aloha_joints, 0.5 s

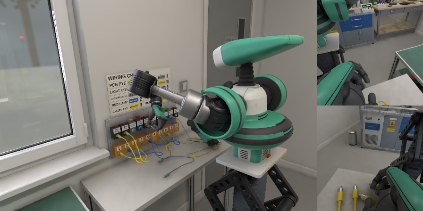R joints 90 28 -130 79 -70 94 61, 361 -276 25, -5 -53 -85, -100 9 0, 10, tips 17 29 106, 17 65 108, 6 43 74, -10 40 66, -21 39 59. L joints 123 35 -125 100 -57 112 66, 373 251 279, 7 53 -84, 100 1 9, 13, tips 18 -27 106, 17 -67 107, 7 -43 74, -10 -40 66, -21 -39 59. Torso joints 313. Base. Camera -371 810 666, 74 -61 -27, -65 -76 -5
[2.146, 0.614, -2.187, 1.743, -0.988, 1.961, 1.160, 0.13, 0.018, -0.027, 0.106, 0.017, -0.067, 0.107, 0.007, -0.043, 0.074, -0.010, -0.040, 0.066, -0.021, -0.039, 0.059, 1.568, 0.492, -2.273, 1.379, -1.220, 1.636, 1.066, 0.11, 0.017, 0.029, 0.106, 0.017, 0.065, 0.108, 0.006, 0.043, 0.074, -0.010, 0.040, 0.066, -0.021, 0.039, 0.059, 0.313, 0.000, 0.000, 0.000]

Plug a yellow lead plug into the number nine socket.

[2.146, 0.614, -2.187, 1.743, -0.989, 1.961, 1.159, 0.13, 0.017, -0.027, 0.106, 0.017, -0.066, 0.108, 0.007, -0.044, 0.073, -0.010, -0.040, 0.066, -0.022, -0.040, 0.059, 1.558, 0.484, -2.273, 1.357, -1.221, 1.635, 1.055, 0.11, 0.017, 0.029, 0.107, 0.017, 0.066, 0.108, 0.006, 0.044, 0.074, -0.010, 0.040, 0.066, -0.021, 0.040, 0.059, 0.313, 0.000, 0.000, 0.000]
